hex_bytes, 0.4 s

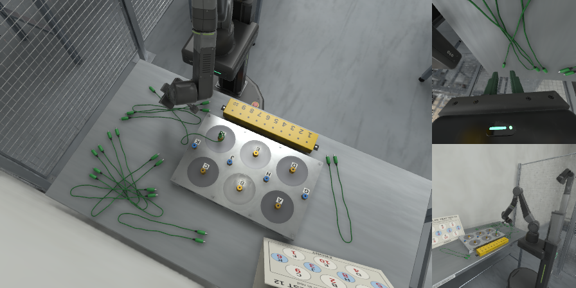R -195 1071 648, -38 80 46, -54 22 -81, 25. Base. Camera 1195, 0 93 38, 100 0 0

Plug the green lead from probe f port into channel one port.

63E796A53729614B29C4C800800800
